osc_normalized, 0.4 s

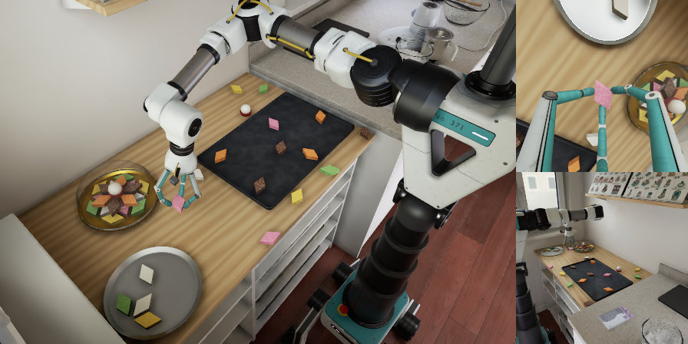R 404 -525 82, 17 -9 -98, 18 -98 12, 35, tips 0 -22 199, 23 14 200, -20 12 199. Base. Camera 699 83 915, -48 -47 -74, -70 71 0

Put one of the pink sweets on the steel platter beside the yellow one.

[0.410, 0.353, 0.000, -0.025, -0.062, 0.119, 0.77, 0.000, 0.000, 0.000, 0.000, 0.000, 0.000, 0.000, 0.000, 0.000, 0.000, 0.000, 0.000]
